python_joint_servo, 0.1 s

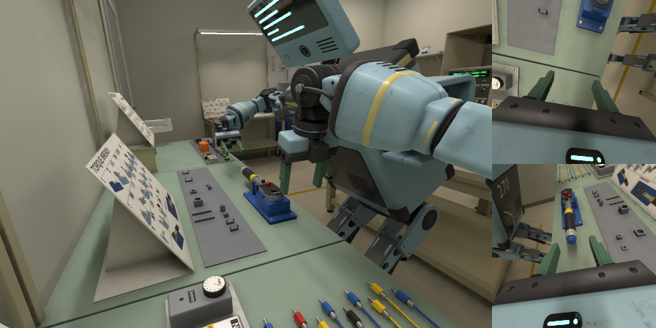R joints 80 102 -67 115 -20 68 -103, 342 -348 119, 0 91 -42, 100 0 0, 56. L joints 116 63 -64 136 107 -93 -14, 359 211 165, 0 -24 -97, -100 0 0, 72. Torso joints 330. Base. Camera 631 651 368, -31 -91 -28, -94 34 -6
right.servo_j([1.390, 1.774, -1.167, 2.009, -0.356, 1.187, -1.801])
right.gripper.move(0.056)
left.servo_j([2.030, 1.094, -1.111, 2.377, 1.870, -1.626, -0.253])
left.gripper.move(0.072)
torso.move(0.330)
base.move(0.000, 0.000, 0.000)

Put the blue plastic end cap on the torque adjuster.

right.servo_j([1.399, 1.788, -1.124, 2.013, -0.387, 1.207, -1.740])
left.servo_j([1.993, 1.235, -1.062, 2.384, 1.924, -1.594, -0.381])
